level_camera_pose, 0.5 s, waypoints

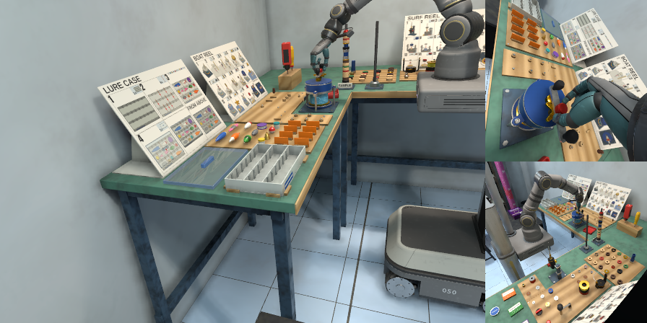R 280 271 1397, 2 100 2, -94 2 -34, 14, tips 12 20 105, 13 58 105, 6 36 62. Base. Camera 1223, -5 42 91, 99 11 0
R570568599502600502406502466014t500500500i500500500m500500500 B500500500

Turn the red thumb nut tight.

R570567599500600500497500400014
